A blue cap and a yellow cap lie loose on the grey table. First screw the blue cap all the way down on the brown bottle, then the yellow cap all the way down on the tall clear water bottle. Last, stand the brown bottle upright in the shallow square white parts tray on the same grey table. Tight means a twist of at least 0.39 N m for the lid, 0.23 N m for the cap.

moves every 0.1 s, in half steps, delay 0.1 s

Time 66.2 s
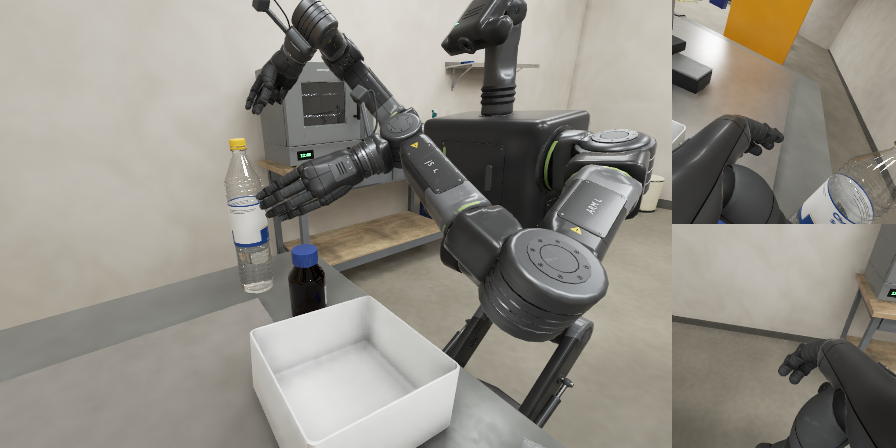C520 R455496450448584484462494592071t515504624i524589625m506589625r490540566l479539559e508466509 L482532392429553545553500585096t515513623i521394624m504393625r487393621l472395602e556543327

L575504435476494464500e527448463
L554520453479494466500e521446472
L529532472481494469500e510444484
L509540490484494474500e496452499
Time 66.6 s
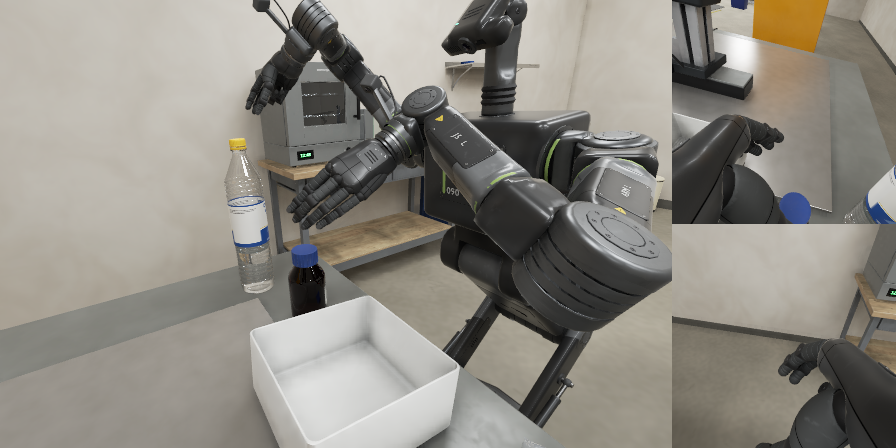C520 R455496450448584485462493592071t515504624i524589625m506589625r490540566l479539559e508466509 L493535382439572535550500587096t515513623i521394624m504393625r487393621l472395602e560536322

L496542499487496478500e490460506
L493530503491498486500e493468504
L498514501
hold
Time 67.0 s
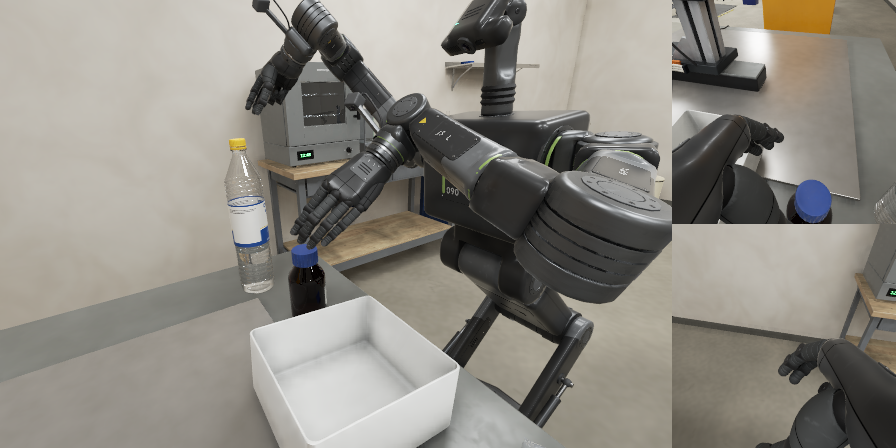C520 R455496450448584485462493592071t515504624i524589625m506589625r490540566l479539559e508466509 L492543381449581527548501588096t515513623i521394624m504393625r487393621l472395602e559527322

hold
hold
L493520504502500500500t500491502i500503501m500504500r500504500l500503502e500492500
L481542510502500499500t500486502i500509501m500509500r500510500l500507504e498498501
L475558513t500484501i500511501m500512500r500513500l500509505e492512506
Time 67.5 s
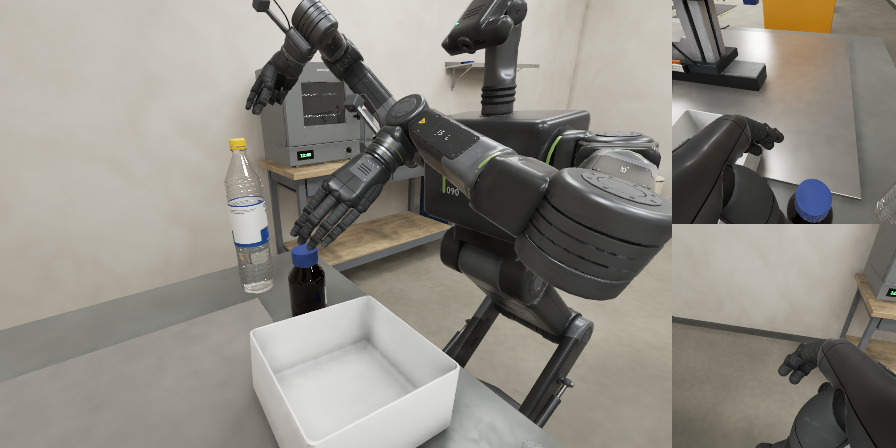C520 R455496450448584485462493592071t515504624i524589625m506589625r490540566l479539559e508466509 L492544382449581527548501588096t515511623i521395624m504394625r487394621l472396602e559527322

L474556515t500488500i500512500m500512500r500513500l500508504e487526511
L476550513t500490500i500511500m500512500r500513500l500510504e487528511
L481536510t500488500i500512500m500512500r500513500l500511503e489520512
L488522507t500487500i500512500m500512500r500512500l500511502
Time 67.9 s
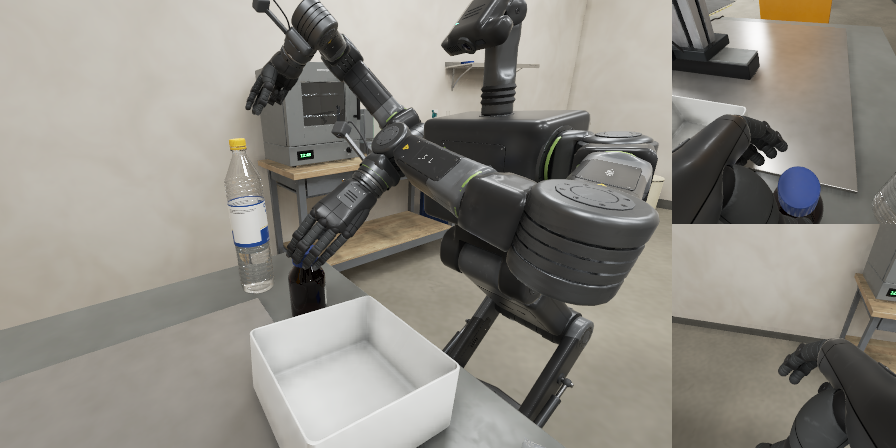C520 R455496450448584485462493592071t515504624i524589625m506589625r490540566l479539559e508466509 L486556384449582528548500588066t515492625i521412626m504411625r487413621l472408608e556531324

L493512504t500489500i500511500m500512500r500512500l500511500
L498504501t500491500i500512500m500512500r500512500l500510500
Lt500505500i500512500m500512500r500511500l500510500
Lt500495499i500503499m500500499r500502500l500504500
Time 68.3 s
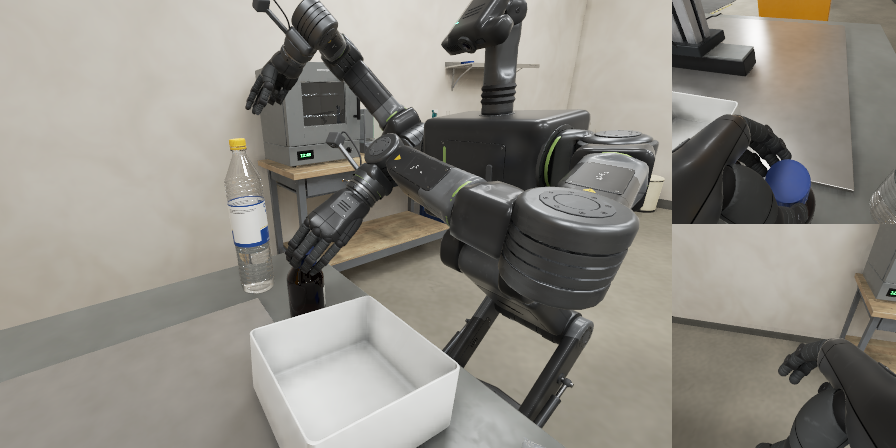C520 R455496450448584485462493592071t515504624i524589625m506589625r490540566l479539559e508466509 L484559385449582528548500588042t515482625i521424626m504425626r487428621l473423609e556532325

Lt502475494i499508498m500501499
Lt504457486i499513496m500502498
Lt504458484i499520494m500509497
Li499527493m500516496l500501500
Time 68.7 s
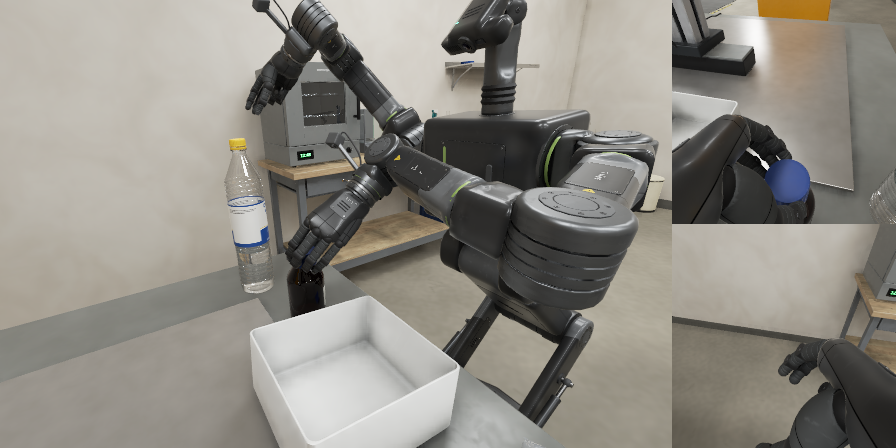C520 R455496450448584485462493592071t515504624i524589625m506589625r490540566l479539559e508466509 L484559385449582528548500588040t515478624i521423625m504423625r487428621l473426609e556532325

Li499529492r500503500l500504500
Lt504464486
Lt504463485
hold
